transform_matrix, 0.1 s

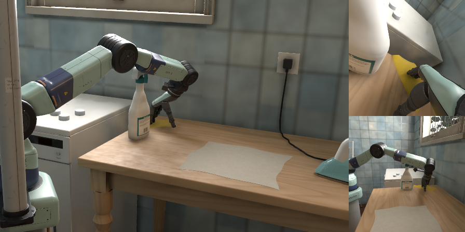R 375 -588 20, -7 -4 -100, 84 54 -8, 96, tips 15 -12 123, 21 104 125, 5 107 125, -13 107 122, -28 104 102. Camera -1139 32 489, 88 -39 -26, -40 -92 4
matrix: -0.543 0.837 -0.066 0.375 0.839 0.542 -0.043 -0.588 0.000 -0.079 -0.997 0.020; gripper: 0.096; thumb: 0.015 -0.012 0.123; index: 0.021 0.104 0.125; middle: 0.005 0.107 0.125; ring: -0.013 0.107 0.122; little: -0.028 0.104 0.102

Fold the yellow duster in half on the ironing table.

matrix: -0.510 0.857 -0.077 0.357 0.860 0.507 -0.046 -0.604 -0.001 -0.089 -0.996 0.020; index: 0.021 0.105 0.125; middle: 0.004 0.105 0.126
